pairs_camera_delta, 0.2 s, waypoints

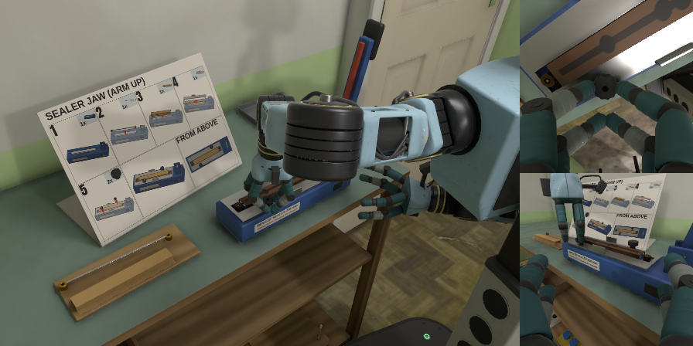R 233 37 1048, -98 -13 13, 18 -60 77, 112, tips 19 -66 131, 19 66 131, -19 66 131, -19 -66 131. L 20 64 1009, -4 79 62, 99 -5 13, 19, tips 19 16 131, 19 -19 131, -19 -7 127, -19 6 127. Base. Camera 757, 4 -79 -62

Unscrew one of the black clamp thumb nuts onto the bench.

R: position x=+0 y=+0 z=+0 rotation rx=+0.1 ry=+0.0 rz=+0.0 thumb thumb_x=+0 thumb_y=+0 thumb_z=+0 index index_x=+0 index_y=+0 index_z=+0 middle middle_x=+0 middle_y=+0 middle_z=+0 ring ring_x=+0 ring_y=+0 ring_z=+0 | L: position x=+7 y=+0 z=+2 rotation rx=+0.8 ry=-16.5 rz=-13.0 grip=-15 thumb thumb_x=+0 thumb_y=-8 thumb_z=-2 index index_x=+0 index_y=+14 index_z=-5 | base forward=+0 left=+0 turn_left=+0.0
